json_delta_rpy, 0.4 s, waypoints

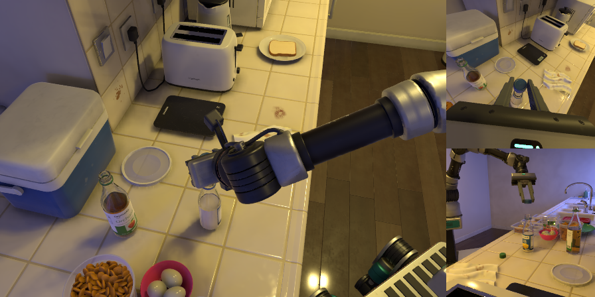R 417 -515 270, -11 -73 -68, -99 14 0, 36. Camera 639 -72 853, -34 -57 -75, -86 52 -1

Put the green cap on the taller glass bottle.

{"arm": {"position": {"x": -1.1, "y": -1.6, "z": -42.5}, "rotation": {"roll": 0.2, "pitch": -0.3, "yaw": -0.4}, "grip": 0.00}}
